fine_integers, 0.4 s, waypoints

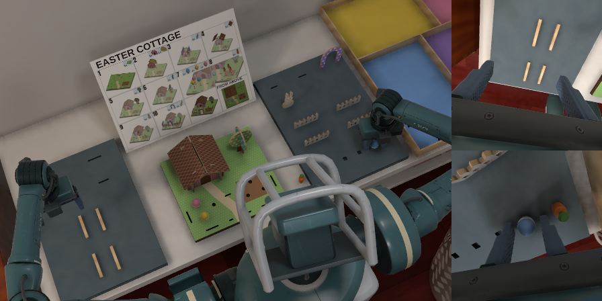R 364 -435 36, -1 -1 -100, -26 -97 1, 36. L 451 419 216, 0 0 -100, 1 -100 0, 90. Base. Camera -272 242 1614, 45 -16 -88, -41 -91 -4
36422,-43529,3614,31086,-4055,-75,3648,45064,41936,21636,31407,92,40,8975,0,0,0

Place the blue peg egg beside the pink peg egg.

36420,-43533,3710,31089,-4050,-59,197,45060,41940,21634,31406,94,40,8976,9,-3,0
